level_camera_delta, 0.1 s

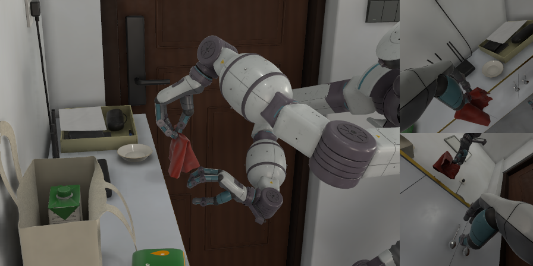R -3 875 1647, -96 27 -1, -27 -96 0, 43, tips 21 26 153, 30 90 155, 6 90 154. L -64 580 1451, 0 100 0, 100 0 2, 0, tips 23 -48 151, 32 -65 154, 5 -57 152. Camera 1679, 1 37 93, 100 -1 0

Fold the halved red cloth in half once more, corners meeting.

R500500500500500500500t500500500i500501501 L506503520499484499500t502474489i497518491m502507496
